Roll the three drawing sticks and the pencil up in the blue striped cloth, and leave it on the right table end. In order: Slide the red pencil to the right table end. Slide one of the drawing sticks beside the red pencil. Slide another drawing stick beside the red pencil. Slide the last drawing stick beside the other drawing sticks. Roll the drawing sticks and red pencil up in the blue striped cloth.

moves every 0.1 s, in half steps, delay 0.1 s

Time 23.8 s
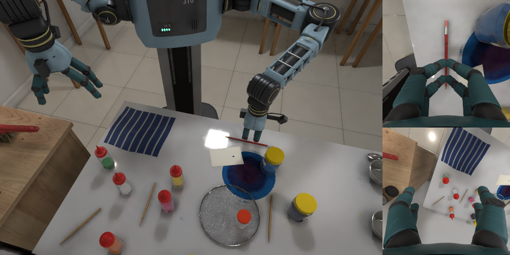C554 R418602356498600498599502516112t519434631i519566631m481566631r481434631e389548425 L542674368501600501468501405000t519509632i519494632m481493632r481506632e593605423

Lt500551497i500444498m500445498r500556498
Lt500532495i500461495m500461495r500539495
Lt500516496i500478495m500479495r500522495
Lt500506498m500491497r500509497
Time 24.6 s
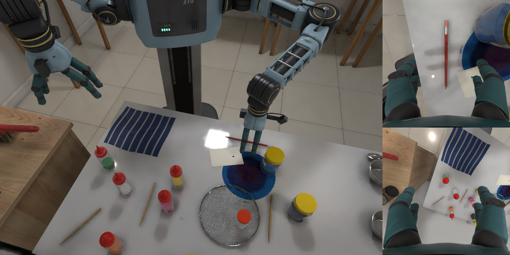C554 R418602356498600498599502516112t519434631i519566631m481566631r481434631e389548425 L542674368501600501468501405105t519560632i519439632m481439632r481561632e593605423

Lt500489499i500510499m500511499r500489499
Lt500488498i500511500m500511500r500489499
Lt500489494i500511498m500511495r500489495
Lt500485485i500511490m500513488r500487487
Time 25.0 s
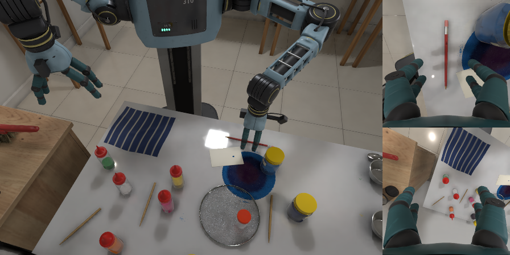C554 R418602356498600498599502516112t519434631i519566631m481566631r481434631e389548425 L542674368501600501468501405074t519544629i519453631m481454631r481545630e593605423

Lt500484483i500513485m500517482r500483482
Lt500487486i500515483m500515484r500486485
Lt500491491i500513487m500511488r500489489
Lt500492495i500510490m500509492r500491493
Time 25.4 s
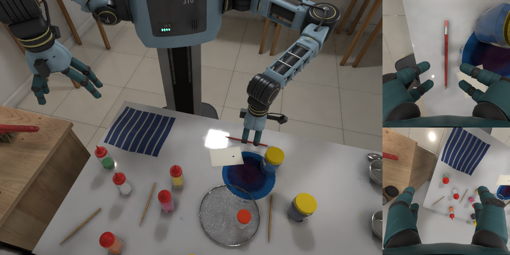C554 R418602356498600498599502516112t519434631i519566631m481566631r481434631e389548425 L542674368501600501468501405044t519528613i519468617m481470615r481530614e593605423

Lt500491498i500509494m500508496r500492496
Lt500496499i500508497m500509498r500491498
Lt500495500i500508499m500506500r500494499
Lm500504500r500495500
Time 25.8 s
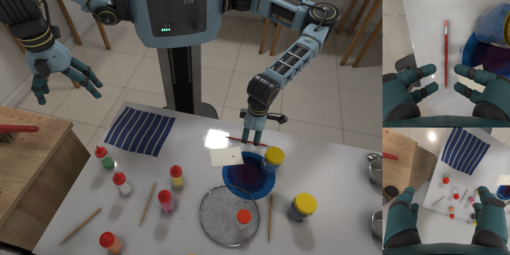C554 R418602356498600498599502516112t519434631i519566631m481566631r481434631e389548425 L542674368501600501468501405026t519520609i519478610m481480609r481520610e593605423

Lt500498499i500502499m500502499r500498499
Lt500496498i500505497m500505497r500495497
Lt500499500i500501500m500501500r500499500
Lt500500501
L499502503r500502501
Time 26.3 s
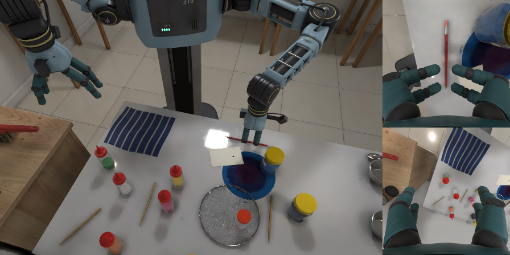C554 R418602356498600498599502516112t519434631i519566631m481566631r481434631e389548425 L542674368501600501468501405016t519516608i519484608m481484608r481516608e593605423

L501506502
L501510502t500501500
L501518502
L499528503
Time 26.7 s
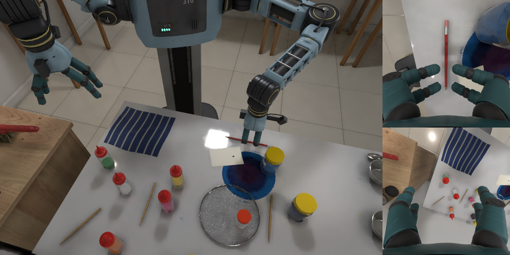C554 R418602356498600498599502516112t519434631i519566631m481566631r481434631e389548425 L542675368501600501468501405018t519517609i519483609m481483609r481517609e593605423

L499538503
L501542502
L501542502
L499538503
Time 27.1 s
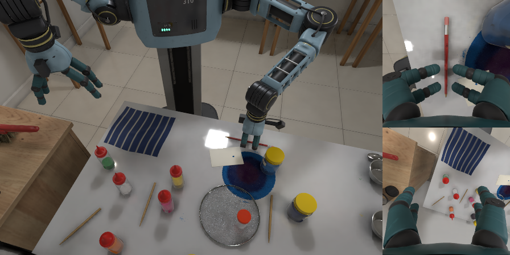C554 R418602356498600498599502516112t519434631i519566631m481566631r481434631e389548425 L542682368501600501468502405018t519517609i519483609m481483609r481517609e592608423

L499530503
L499524503
L500518500
L500514500
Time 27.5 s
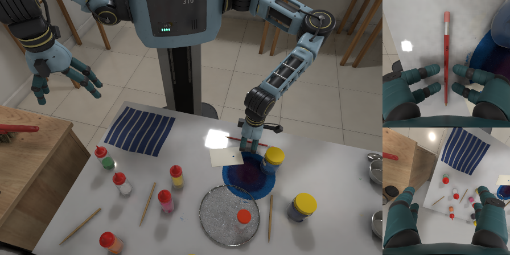C554 R418602356498600498599502516112t519434631i519566631m481566631r481434631e389548425 L542687368501600501468501405018t519517609i519483609m481483609r481517609e591610422

L501512502
hold
Lm500499501r500500501
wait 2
Lt500496501i500504501m500504501r500496501
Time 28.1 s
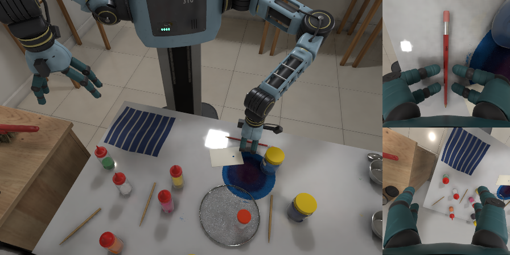C554 R418602356498600498599502516112t519434631i519566631m481566631r481434631e389548425 L541687368501600501468501405017t519517608i519483608m481484608r481517608e591611422

hold
Lt500496501i500504501r500496501
Lt500496501i500504501m500504501r500496501
Lt500496501i500504501m500504501r500496501
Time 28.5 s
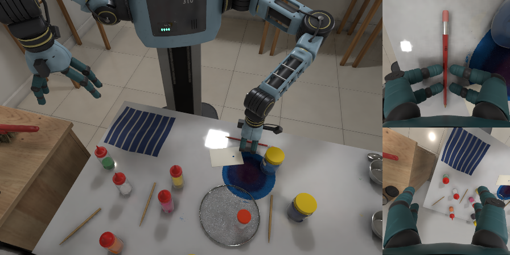C554 R418603356498600498599502516112t519434631i519566631m481566631r481434631e389548425 L541687368501600500468501405009t519512608i519488608m481488608r481513608e591611422

Lt500496501i500504501m500504501r500496501
Li500504501m500504501r500496501
Lt500501500i500500501m500500501r500500501
Lt500499499i500502498m500502498r500498498
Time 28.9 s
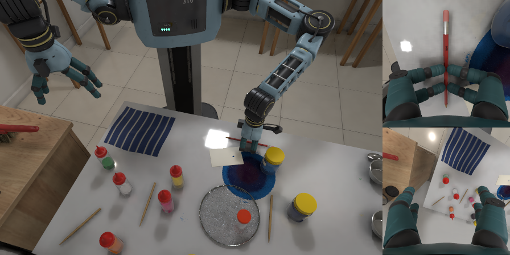C554 R418602356498600498599502516112t519434631i519566631m481566631r481434631e389548425 L541687368501600500468501405002t519509609i519491608m481491608r481509608e591611422

Li500502498
hold
hold
L502500504m500501500
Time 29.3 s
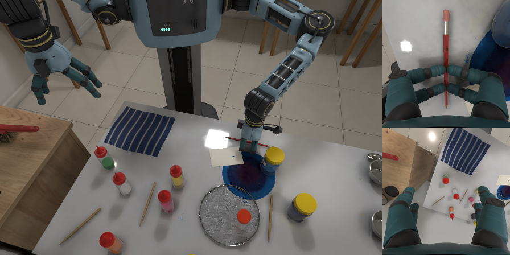C554 R418602356498600498599502516112t519434631i519566631m481566631r481434631e389548425 L541688368501600501468501405001t519509607i519491607m481491607r481509607e591611422

L502492504
L501484502
L499478503m500502499
L499474503t500499499i500502499m500502499e502484499
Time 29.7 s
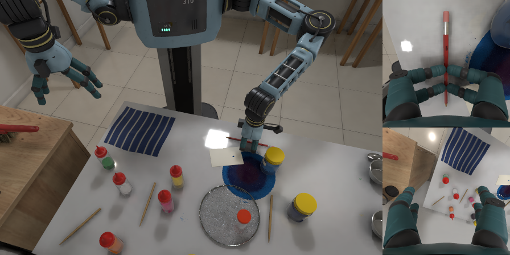C554 R418602355498600498599502516112t519434631i519566631m481566631r481434631e389548425 L542686368501600501468501405000t519508608i519492607m481492607r481508607e591610422

L499476503t500499500m500502499r500498500
L499482503t500497501i500503502m500503502r500498502
Lr500497502
Lt500500501i500499502m500499502r500501502
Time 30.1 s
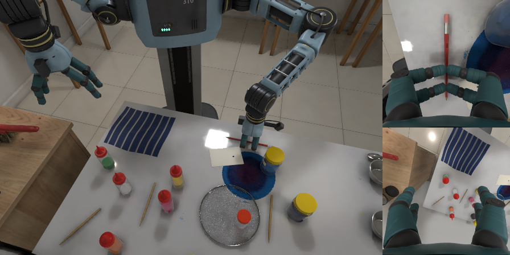C554 R418602356498600498599502516112t519434631i519566631m481566631r481434631e389548425 L541683368501600501468501405000t519506609i519493609m481493609r481507608e592608423

Lt500498499i500502499m500502499r500497499
Lt500497498i500504497m500504497r500496497
hold
L501500502t500498499i500503498m500503498r500497498
L501502502t500503499i500498499m500498499r500502499
L500508500t500508500i500493500m500493500r500507500
L500516500t500509500i500492500m500492500r500509500
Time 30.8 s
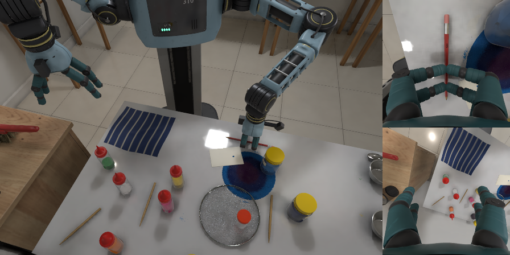C554 R418602356498600498599502516112t519434631i519566631m481566631r481434631e388548425 L541683368501600501468501405000t519507609i519493608m481493609r481507608e592608423

L498520501i500493501r500507501
L499522503
L501518502m500498500
L502516504
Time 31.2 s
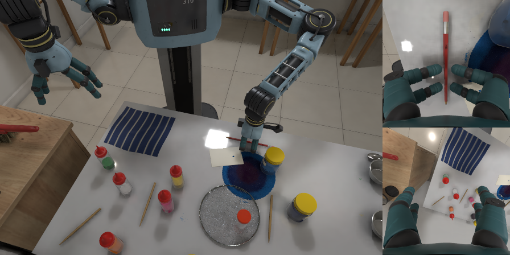C554 R418602356498600498599502516112t519434631i519566631m481566631r481434631e388548425 L541686368501600501468501405014t519515609i519485609m481486609r481514609e591609422

L501510502
hold
L501506502
Lm500499501r500501501
Lt500500501
hold
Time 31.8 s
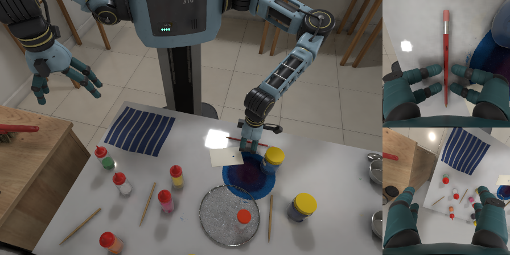C554 R418602356498600498599502516112t519434631i519566631m481566631r481434631e389548425 L541687368501600501468501405014t519515609i519485608m481485608r481514608e591610422

Lt500496501i500504501m500504501r500496501
hold
Lt500495501i500504501m500504501r500496501
Lt500495501i500505501m500504501r500496501
Lt500495501m500504501r500496501
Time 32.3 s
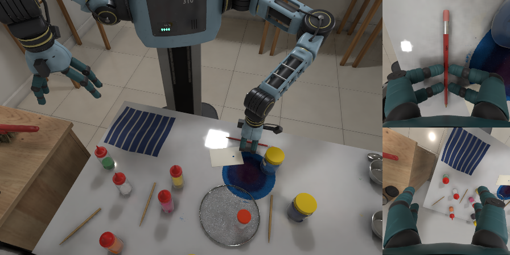C554 R418602356498600498599502516112t519434631i519566631m481566631r481434631e389548425 L541687368501600501468501405005t519510609i519489609m481489608r481510608e591610422

Lt500501500i500500501m500502500r500496500
Lt500498498i500504497m500503497r500497497
hold
Lm500503498r500498498
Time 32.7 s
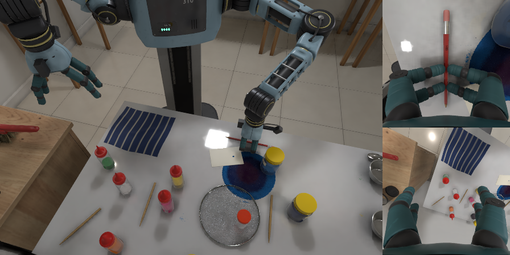C554 R418602356498600498599502516112t519434631i519566631m481566631r481434631e389548425 L541687368501600501468501405002t519509608i519491608m481491608r481508608e591610422

Li500503499m500502499
hold
L501502502
L501500502
L501498502
L501496502
L503494501
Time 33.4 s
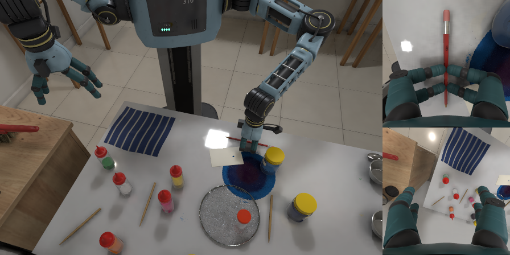C554 R418602356498600498599502516112t519434631i519566631m481566631r481434631e389548425 L541687368501600501468501405001t519508608i519491608m481491608r481509608e591610422

L503494501
L501494502
L501494502m500502500r500498500
L501492502i500502499m500502499r500498499
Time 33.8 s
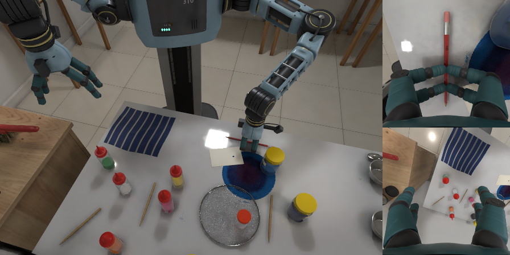C554 R418602356498600498599502516112t519434631i519566631m481566631r481434631e389548425 L542686368501600501468501405000t519507608i519493608m481492607r481507607e591610422

L501492502t500498499i500503498m500503499r500498499
L499490503i500503498m500503498r500497498
L499488503t500497499i500504498m500504498r500496498
L501486502i500504498
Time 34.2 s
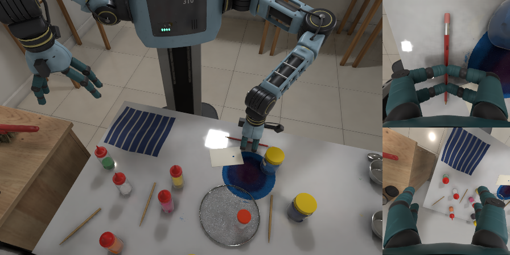C554 R418602356498600498599502516112t519434631i519566631m481566631r481434631e388548425 L542685368501600501468501405000t519506607i519494607m481494607r481507607e592609422

Lt500497498i500505497m500505497r500495497
Lt500496498i500506496r500494497
Lm500506496r500494496
Lt500496497i500507495r500493495
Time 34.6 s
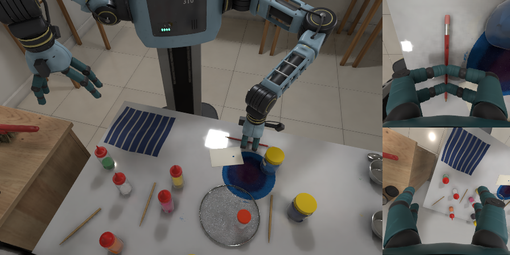C554 R418602356498600498599502516112t519434631i519566631m481566631r481434631e388548425 L542684368501600501468501405000t519505608i519494608m481494607r481505607e592608423

Lt500495497i500508495m500507495r500493495
L499496503i500508494m500508494r500492494
L505480504t500494496i500509494
L510460506i500509493m500509494r500491494
L519450506i500510492m500510493r500491493
L523452506t500493496r500490493
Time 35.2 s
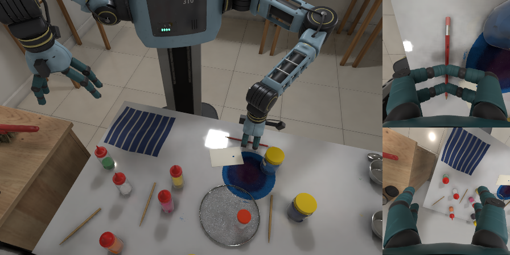C554 R418602355498600498599502516112t519434631i519566631m481566631r481434631e388548425 L543680369501600501468501405000t519505608i519495608m481494607r481505607e593607424

L518468504t500493495i500511491m500511492r500490492
Lm500511491r500489491
Lt500492494i500512490m500512490
Li500513490r500488490
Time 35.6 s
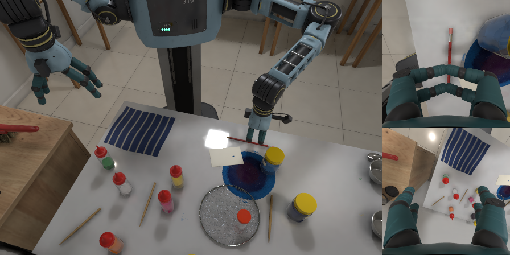C554 R418602356498600498599502516112t519434631i519566631m481566631r481434631e388548425 L546675369501600501468501405000t519505608i519495608m481495607r481505607e595605426

Lt500492493i500513489m500513489r500487489
Lt500491493i500514489
Lt500493504i500505502m500505502r500495502
hold
Lt500493503i500505501
Lt500492503i500505501m500505501r500495501
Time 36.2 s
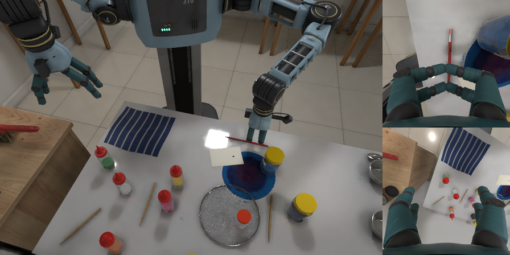C554 R418602356498600498599502516112t519434631i519566631m481566631r481434631e388548425 L546675369501600501468501405000t519503613i519492613m481494611r481506611e595605426

Lt500492503i500505502m500505502r500495502
Lt500494503i500505501
L501498502t500498504i500505501m500505501r500495501
Lt500501505i500505501m500505501r500495501
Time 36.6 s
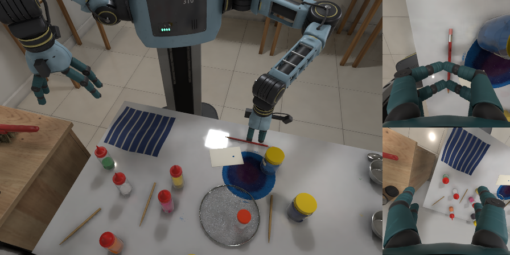C554 R418602356498600498599502516112t519434631i519566631m481566631r481434631e388548425 L546675369501600501468501405000t519500620i519489619m481494616r481506616e595605426

Lt500503505i500505501m500505501r500495501
Lt500504505i500505501m500505501r500495501
Lt500505505i500505501m500505501r500495501
Lt500504505i500505501m500505501r500495501
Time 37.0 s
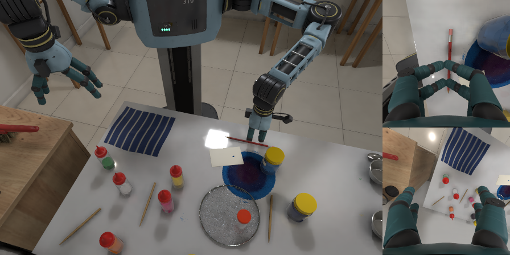C554 R418602356498600498599502516112t519434631i519566631m481566631r481434631e388548425 L546675369501600501468501405000t519504626i519490622m481494620r481506620e595605426

Li500505501m500505501r500495501
Li500505501m500504501r500497501
Lt500502500i500505501m500503502r500498502
Li500504501m500501502r500499502
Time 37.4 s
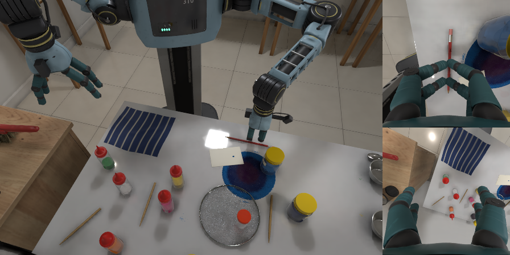C554 R418602356498600498599502516112t519434631i519566631m481566631r481434631e388548425 L546675369501600501468501405000t519508631i519495624m481494624r481506624e595605426

Li500502502m500500502r500499502
Li500500502m500499502r500501502
Li500498503m500499503r500501503
Lm500498503r500502503
Li500497503m500497503r500503503
Li500497503
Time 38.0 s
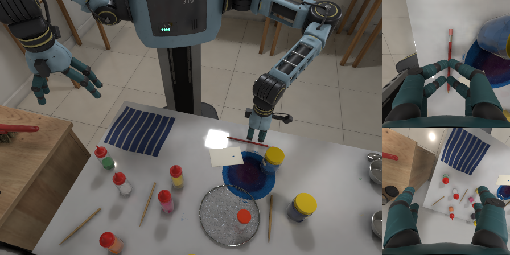C554 R418602356498600498599502516112t519434631i519566631m481566631r481434631e388548425 L546675369501600501468501405000t519510631i519496627m481491630r481509630e595605426

Li500497503
Li500497502
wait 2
L505500502500498500500
L513502500500496500500
L526504498500494500500
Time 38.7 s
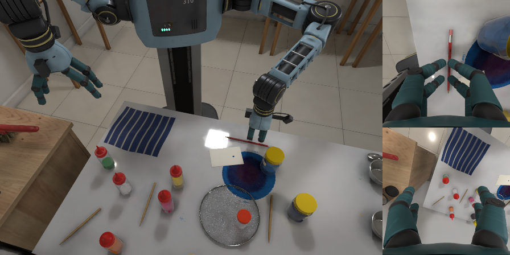C554 R418602356498600498599502516112t519434631i519566631m481566631r481434631e388548425 L546675369501600501468501405002t519510631i519492631m481489631r481511631e595605426

L535506498500492500500
L540506495500492500500
L541504492
L540504491
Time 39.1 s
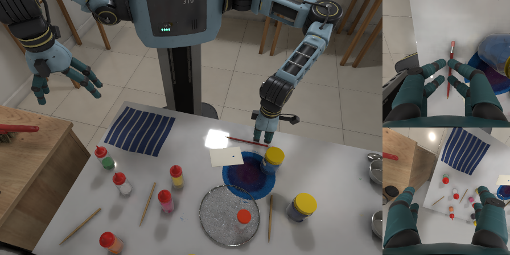C554 R418602356498600498599502516112t519434631i519566631m481566631r481434631e388548425 L552676368501600501472501404002t519510631i519492631m481489631r481511631e596605428

L541504488
L541504488
L538506487
L528510484
